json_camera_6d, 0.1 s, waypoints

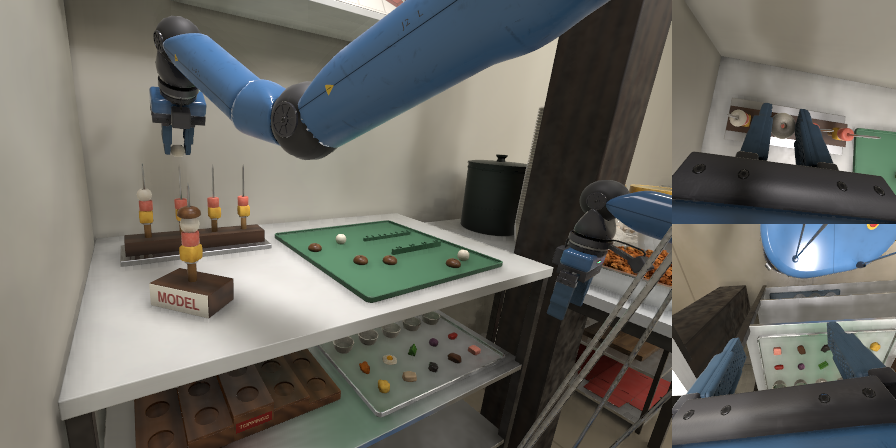R 476 166 704, -11 94 31, -78 11 -61, 94. L -341 -166 732, -34 64 69, 86 -8 50, 28. Camera 1129, 6 -96 -26
{"right": {"position": [0.476, 0.166, 0.704], "rotation": [0.613, 0.309, -0.728, -0.783, 0.113, -0.612], "gripper": 0.094}, "left": {"position": [-0.341, -0.166, 0.732], "rotation": [-0.381, -0.761, 0.526, 0.860, -0.083, 0.503], "gripper": 0.028}}

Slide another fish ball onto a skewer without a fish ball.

{"right": {"position": [0.476, 0.167, 0.704], "rotation": [0.611, 0.315, -0.726, -0.784, 0.112, -0.611], "gripper": 0.094}, "left": {"position": [-0.344, -0.162, 0.738], "rotation": [-0.378, -0.764, 0.523, 0.860, -0.081, 0.504], "gripper": 0.022}}
